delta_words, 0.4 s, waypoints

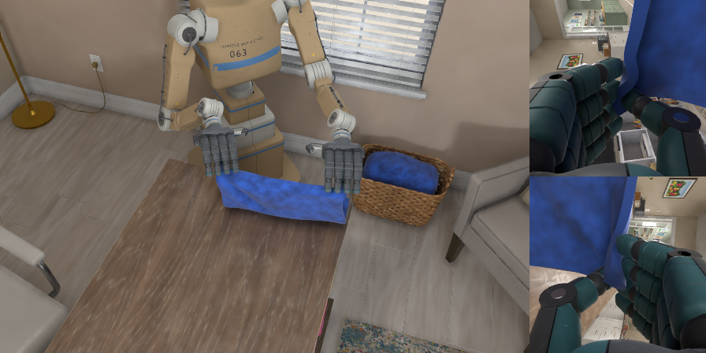R -138 1194 1136, 20 16 -97, 4 -99 -15, 0, tips 0 -13 180, 43 8 183, 14 8 183, -14 8 183, -43 8 183. L 237 1153 1025, -8 12 -99, 1 99 12, 0, tips 0 17 180, 43 -4 183, 14 -4 183, -14 -4 183, -43 -4 183. Camera 2145, 0 73 68, 100 0 0

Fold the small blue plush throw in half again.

R left 1 up 38 away 1 tipnear 2t500524488i500490496m500490496r500491496l500491496 L right 1 up 41 cw 2t500477489i500510495m500510495r500510495l500510495
